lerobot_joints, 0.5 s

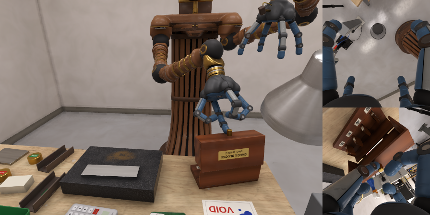R joints -5 68 -37 60 25 -82 21, 978 98 182, 56 17 -81, 77 24 59, 16, tips 0 -1 179, 34 0 132, 0 34 133, -34 0 132. L joints 49 107 -72 88 -73 108 -45, 702 290 396, 0 0 -100, 0 -100 0, 195, tips 0 110 179, 110 0 179, 0 -110 179, -110 0 179. Torso joints 305. Camera 1555 -28 484, -92 -14 -37, -14 99 -3
{"right_j1.pos": -4.6, "right_j2.pos": 67.6, "right_j3.pos": -37.4, "right_j4.pos": 59.6, "right_j5.pos": 25.0, "right_j6.pos": -82.4, "right_j7.pos": 20.9, "right_grip.pos": 8, "right_thumb_x.pos": 0.0, "right_thumb_y.pos": -0.8, "right_thumb_z.pos": 178.9, "right_index_x.pos": 34.3, "right_index_y.pos": 0.3, "right_index_z.pos": 131.8, "right_middle_x.pos": -0.3, "right_middle_y.pos": 34.4, "right_middle_z.pos": 132.5, "right_ring_x.pos": -34.0, "right_ring_y.pos": 0.0, "right_ring_z.pos": 131.8, "left_j1.pos": 48.7, "left_j2.pos": 106.7, "left_j3.pos": -71.8, "left_j4.pos": 88.0, "left_j5.pos": -73.1, "left_j6.pos": 107.9, "left_j7.pos": -45.3, "left_grip.pos": 100, "left_thumb_x.pos": 0.0, "left_thumb_y.pos": 109.8, "left_thumb_z.pos": 178.8, "left_index_x.pos": 109.8, "left_index_y.pos": 0.0, "left_index_z.pos": 178.8, "left_middle_x.pos": 0.0, "left_middle_y.pos": -109.9, "left_middle_z.pos": 178.8, "left_ring_x.pos": -109.8, "left_ring_y.pos": 0.0, "left_ring_z.pos": 178.8, "t1.pos": 305.2}

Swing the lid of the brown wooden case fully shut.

{"right_j1.pos": 1.9, "right_j2.pos": 54.2, "right_j3.pos": -40.9, "right_j4.pos": 79.5, "right_j5.pos": 18.8, "right_j6.pos": -81.8, "right_j7.pos": 24.6, "right_grip.pos": 8, "right_thumb_x.pos": 0.0, "right_thumb_y.pos": -0.3, "right_thumb_z.pos": 179.3, "right_index_x.pos": 33.9, "right_index_y.pos": 0.3, "right_index_z.pos": 132.0, "right_middle_x.pos": -0.4, "right_middle_y.pos": 34.5, "right_middle_z.pos": 132.4, "right_ring_x.pos": -33.9, "right_ring_y.pos": 0.4, "right_ring_z.pos": 132.0, "left_j1.pos": 48.7, "left_j2.pos": 106.8, "left_j3.pos": -71.8, "left_j4.pos": 88.0, "left_j5.pos": -73.2, "left_j6.pos": 107.9, "left_j7.pos": -45.3, "left_grip.pos": 100, "left_thumb_x.pos": 0.0, "left_thumb_y.pos": 109.8, "left_thumb_z.pos": 178.8, "left_index_x.pos": 109.8, "left_index_y.pos": 0.0, "left_index_z.pos": 178.8, "left_middle_x.pos": 0.0, "left_middle_y.pos": -109.9, "left_middle_z.pos": 178.8, "left_ring_x.pos": -109.9, "left_ring_y.pos": 0.0, "left_ring_z.pos": 178.8, "t1.pos": 305.0}
